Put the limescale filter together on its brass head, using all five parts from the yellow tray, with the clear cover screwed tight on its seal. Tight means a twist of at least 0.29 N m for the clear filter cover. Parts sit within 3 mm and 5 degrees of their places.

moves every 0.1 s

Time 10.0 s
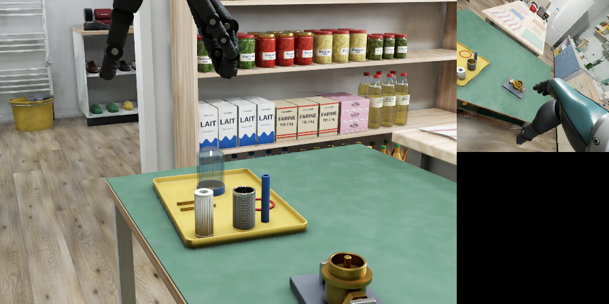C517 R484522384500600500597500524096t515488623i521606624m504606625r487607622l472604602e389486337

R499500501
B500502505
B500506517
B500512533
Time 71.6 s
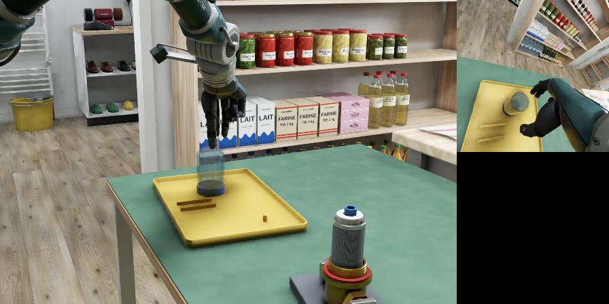C517 R493573504499600500517500599070t515504624i524590626m506589625r490540566l479540559e466483415

R491504516501495499500
R495504510
R497503505
hold
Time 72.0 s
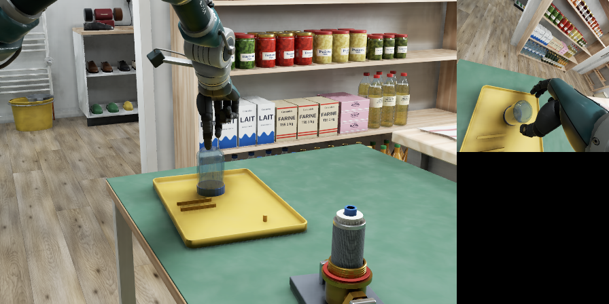C517 R490576510500600500511500599070t515504624i524590626m506589625r490540566l479540559e468483420

hold
hold
R499499500
hold
R499499500
hold
R499499500
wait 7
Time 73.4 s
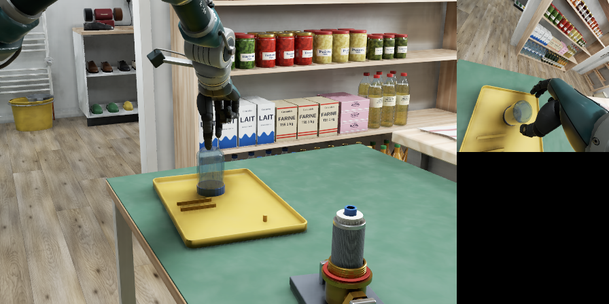C517 R490575510500600501511499599070t515504624i524590626m506589625r490540566l479540559e469484419

R498502500
R497506500
R496514501
R496520501
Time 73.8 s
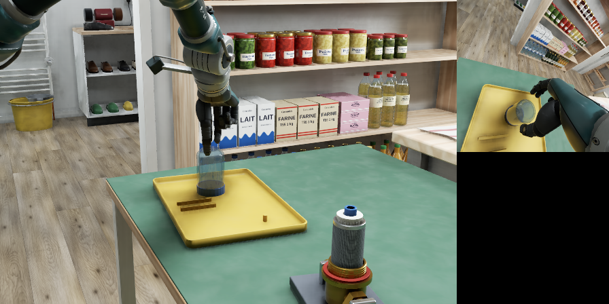C517 R490578510500600500511500599070t515504624i524590626m506589625r490540566l479540559e469484421

R498521501
R499518501t500502500i500498500m500497500
R498512500t500505500i500496500m500495500
R498507499m500495500
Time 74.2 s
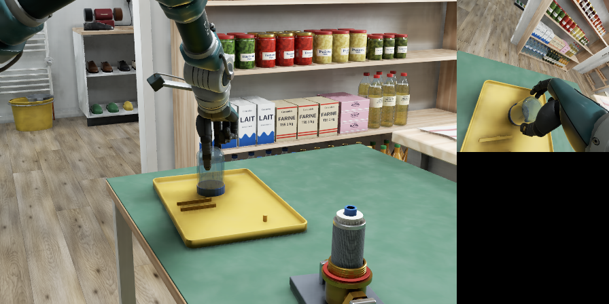C517 R489587510500600500511500599064t515507624i524587626m506586625r490540566l479540559e472486424

R498503500t500504500i500496500m500495500
Rt500504500i500496500m500495500
Rt500504500i500496500m500495500
Rt500499500i500496500m500495500
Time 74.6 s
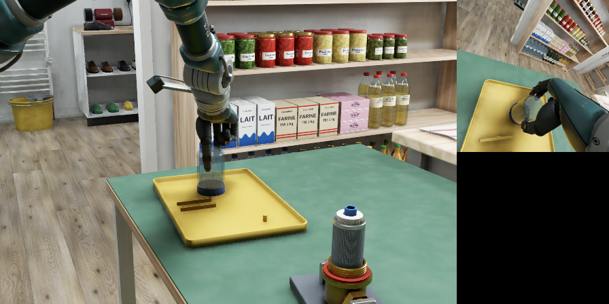C517 R489587510500600501511500599055t515511624i524582626m506580625r490540566l479540559e472487425

Ri500495500m500495500
R499499500i500495500m500501500
Ri500495500m500502500
Ri500494500
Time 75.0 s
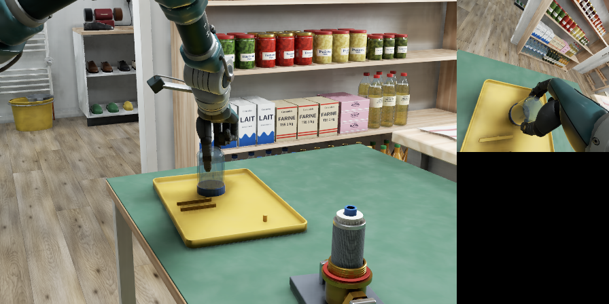C517 R490587510500600501511500599055t515508624i524577626m506580625r490540566l479540559e472487425

Rt500505500i500498500m500497500
Rt501514499i499495499m500493499r500501498l500500499
Rt502523498i499492498m500490498r500500497l500500497
Rt502522497i499489497m500491497r500500497
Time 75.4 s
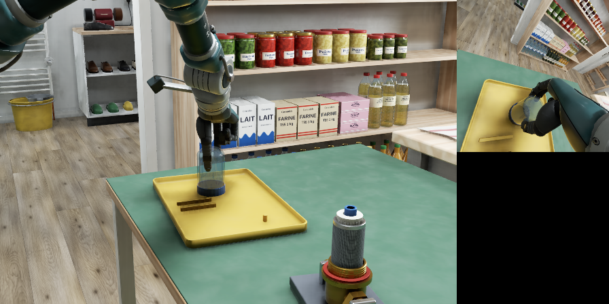C517 R490587510500600501511500599050t515511624i524577625m506577625r490540564l479540557e472487424

Rt501523496i499486497m500488497r500500497l501500498
Rt501523497r500500497l501501498
R497499501i498487498r500500497l500500498
Rr500500497l500500498
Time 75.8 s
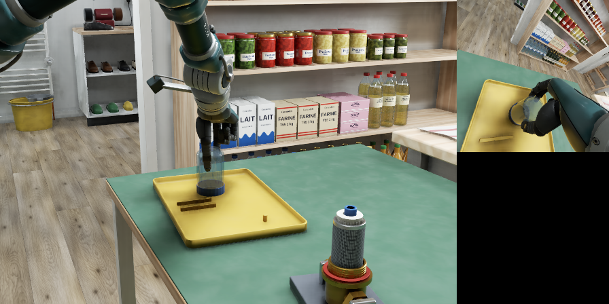C517 R489587510500600501511499599050t515511624i524575625m506576625r490540560l479540554e472487425

hold
Rm500490498r500501497l500501498
hold
hold
R499494499r499501499l500501499
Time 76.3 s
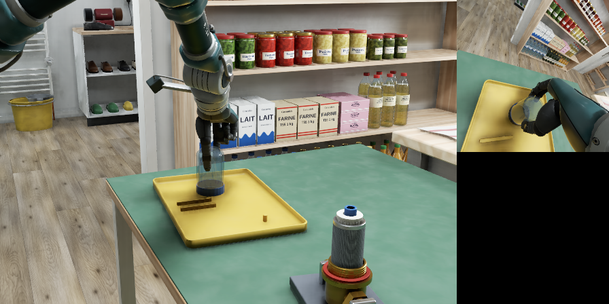C517 R489587510500600501511499599050t515511624i524576625m506576625r490541557l479541552e472487425

R500487497
R503479489e492500478
R507474479500501500500r500501499l500500499
R512472469500502500500
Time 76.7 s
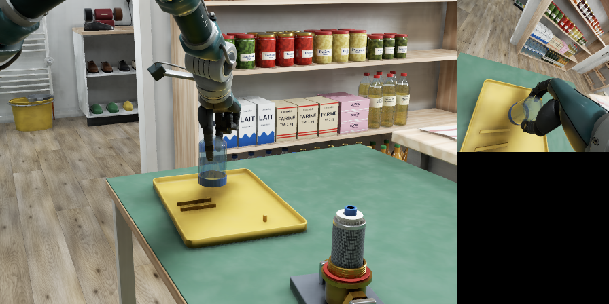C517 R491581507500600501511499599050t515511624i524576625m506576625r490542557l478542552e468486416

R516474462500502500500
R518477456499502500500
R519479453499502500500e479526455
R518481453499502500500
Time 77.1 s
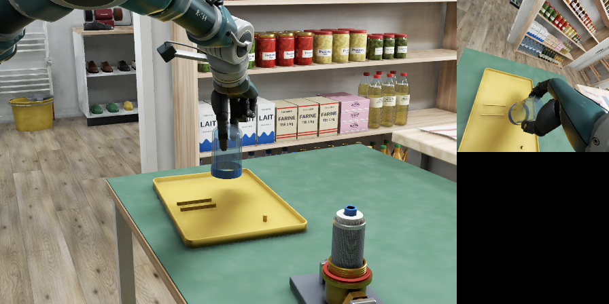C517 R499569487500600501515499599050t515511625i524575625m506576625r490542556l478542551e460495395

R517483453499502500500e479524467
R517484454499502500500e480514476
R518483455499502500500
R520483453499503500500e483496487
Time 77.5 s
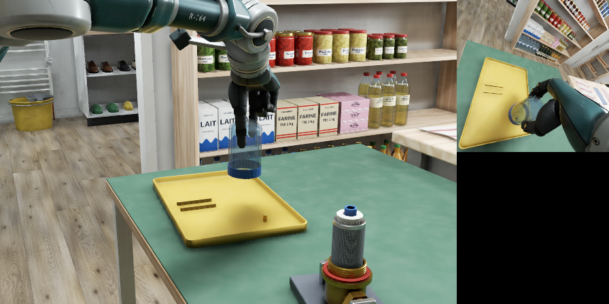C517 R507562468500600501518499598050t515511625i524575625m506576625r490542556l478542551e451502383

R522483451
R521482451499502500500
R520483452499502500500
R519483452499503500500e493496497
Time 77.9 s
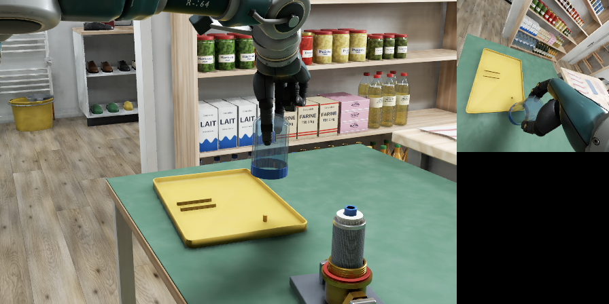C517 R517555447500600501521499598050t515511625i524575625m506576625r490542556l478542551e445500380

R518484452499503500500
R519484452499502500500
R520483452499502500500e505505501
R519485452499502500500
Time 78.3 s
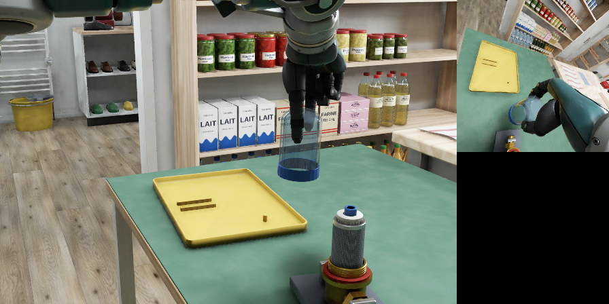C517 R525549426500600501524499597049t515511625i524575625m506576625r490542556l478542551e444500379

R518488453499502500500
R517492456499502500500e514513507
R515496461499502500500
R511502470t503523496m499489497r500501500
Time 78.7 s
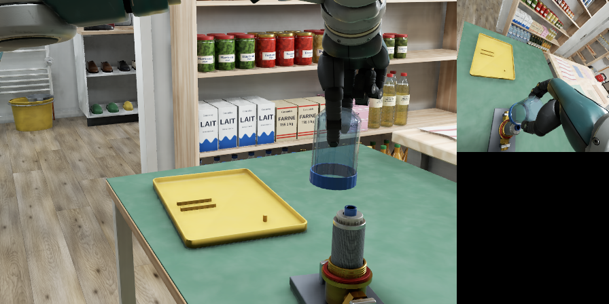C517 R534545407500600501527500596049t515511625i524575625m506576625r490542556l478542551e449504381

R507506479500501500500
R503507488
R499506495
R497503499
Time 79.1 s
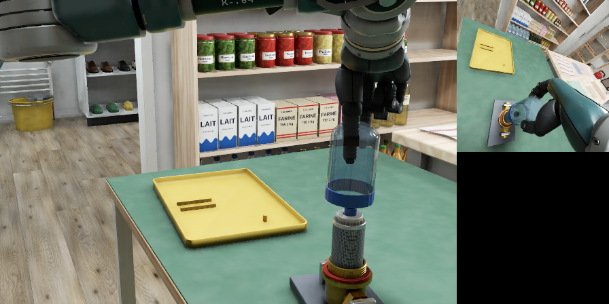C517 R537548400499600501528499596049t516511624i524575625m505576625r490543556l478542551e453508383

Rt500523497
hold
hold
hold
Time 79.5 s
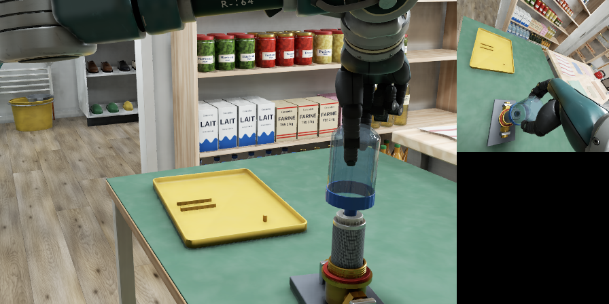C517 R537548400499600501528500596049t515511624i524575625m505576625r490543556l478542551e453508383

hold
R495500501
hold
hold
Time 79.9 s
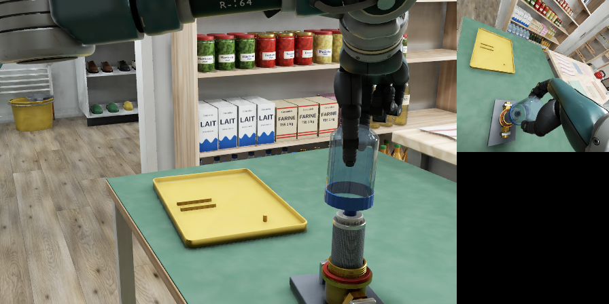C517 R536548400499600501528500596049t515511624i524575625m505576625r490543556l478542551e452508383

hold
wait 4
Rt500523496m501489497
R497501500500500499500
R497505501500500497500
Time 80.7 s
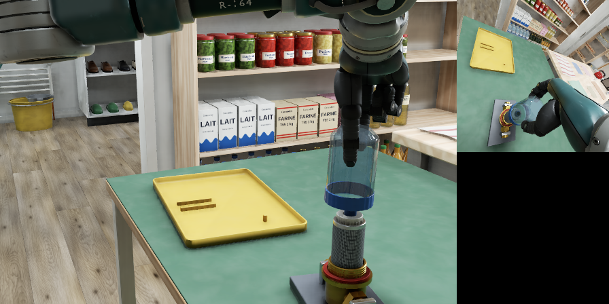C517 R536549400500600501528499596049t514511624i524575625m506576625r490543556l478542551e452508383

R497511502500500496500
R497518501
R497524500
R497526501
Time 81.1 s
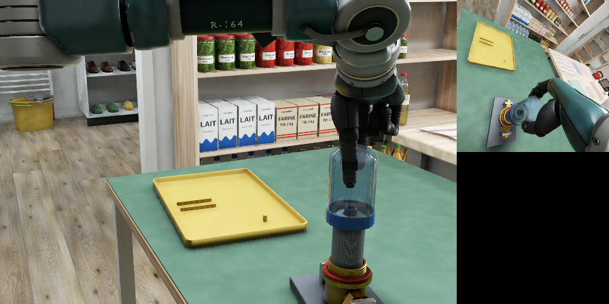C517 R536556400503600501528498596049t514511624i524575625m506576625r490543556l478542551e450510381

R497523501
R497519501
R498514501
R498509501
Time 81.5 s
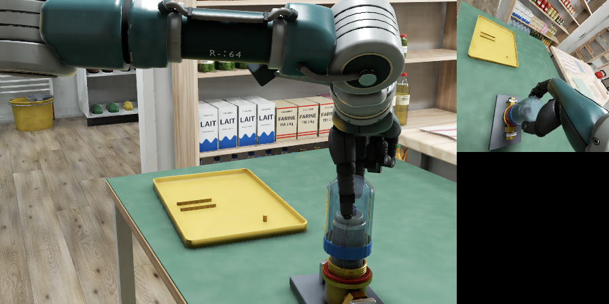C517 R536565401503600501528498596049t514511624i524575625m506576625r490543556l478542551e450511380

R497504500
R497501500
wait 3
Rt502524497
R498498500
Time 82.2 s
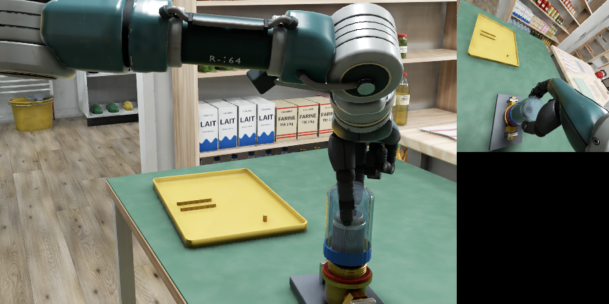C517 R536567401503600501528498596049t514511624i524575625m506576625r490543556l478542551e450512380

hold
hold
R498499501
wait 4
R498499500
hold
hold
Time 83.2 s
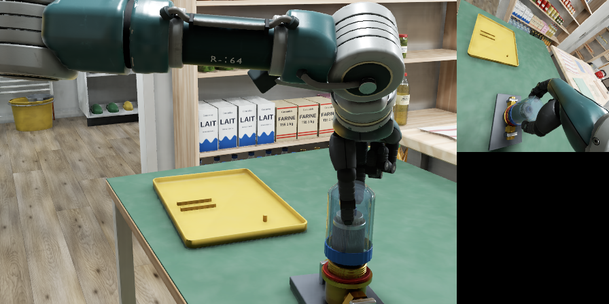C517 R537567401503600501528498596049t514511624i524575625m506576625r490543556l478542551e450512380

R498501500t503524497
R498502500
R498503500
R498504501
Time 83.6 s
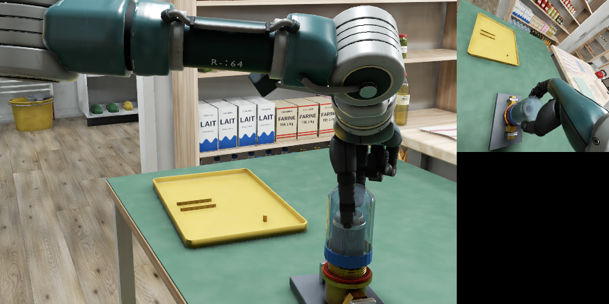C517 R537568400503600501528498596049t515511625i524575625m506576625r490543556l478542551e450512380

R498504501
R498503501
R498503501
R498503501
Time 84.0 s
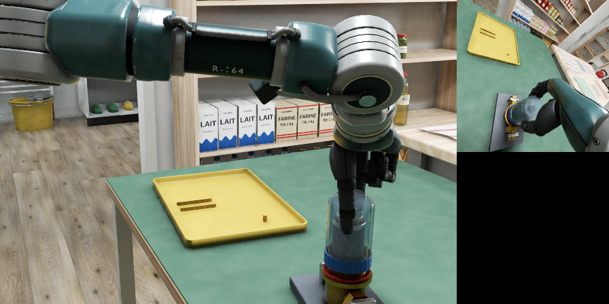C517 R537570401503600501528498596049t515511625i524575625m506576625r490543556l478542551e451513381

R498502500
hold
R498499500
hold
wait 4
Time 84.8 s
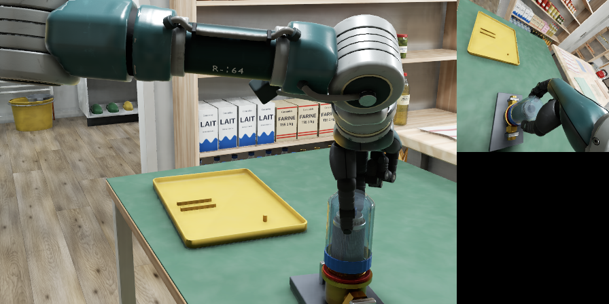C517 R537570401503600500528499596049t515511625i524576625m506576625r490543556l478542551e451513381

R498500500500508502500t501522497i498488498
R498499500500518503500
R499499500500533502500
R499499500500545501500t501521497m500490497e475468491
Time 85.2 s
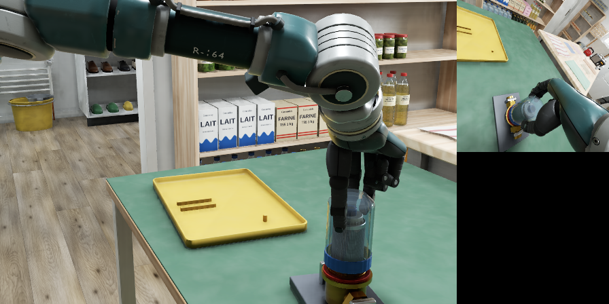C517 R537570401500600500560501580049t515511625i524576625m506576625r490543556l478542551e447506379

R499500499500549500500i498489498
R499500498500548499500t502520497
R498500498500545499500
R498499498500541500500e510448537
